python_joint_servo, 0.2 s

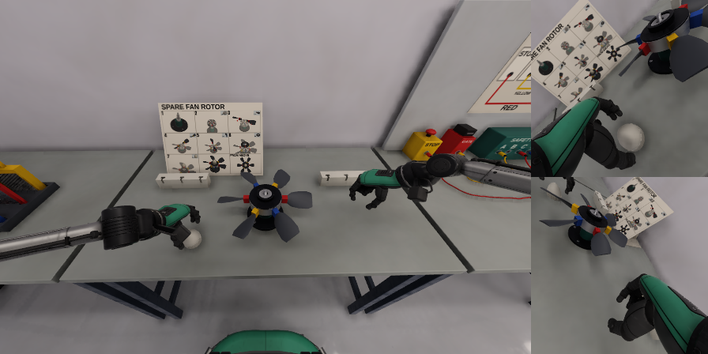R joints 110 78 -124 106 106 -37 -28, 468 -299 102, -1 0 -100, 70 71 -1, 20, tips 15 23 124, 16 71 126, 6 44 74, -10 40 66, -21 39 60. L joints 87 81 -114 134 31 -49 67, 390 231 55, 0 0 -100, -99 17 0, 70, tips 15 -4 125, 24 -89 125, 7 -90 126, -10 -40 66, -22 -39 60. Torso joints 295. Base. Head 0 39. Camera 118 0 536, 73 0 -69, 0 -100 0
right.servo_j([1.916, 1.360, -2.158, 1.853, 1.842, -0.652, -0.494])
right.gripper.move(0.020)
right.move_thumb(0.015, 0.023, 0.124)
right.move_index(0.016, 0.071, 0.126)
right.move_middle(0.006, 0.044, 0.074)
right.move_ring(-0.010, 0.040, 0.066)
right.move_little(-0.021, 0.039, 0.060)
left.servo_j([1.527, 1.406, -1.983, 2.337, 0.534, -0.856, 1.174])
left.gripper.move(0.070)
left.move_thumb(0.015, -0.004, 0.125)
left.move_index(0.024, -0.089, 0.125)
left.move_middle(0.007, -0.090, 0.126)
left.move_ring(-0.010, -0.040, 0.066)
left.move_little(-0.022, -0.039, 0.060)
torso.move(0.295)
base.move(0.000, 0.000, 0.000)
head.move(0.001, 0.681)

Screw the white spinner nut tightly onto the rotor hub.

right.move_thumb(0.015, 0.022, 0.124)
right.move_index(0.016, 0.071, 0.125)
left.servo_j([1.514, 1.397, -1.986, 2.327, 0.515, -0.848, 1.187])
left.gripper.move(0.071)
left.move_index(0.023, -0.089, 0.125)
left.move_middle(0.007, -0.089, 0.125)
left.move_ring(-0.010, -0.040, 0.067)
left.move_little(-0.021, -0.039, 0.059)
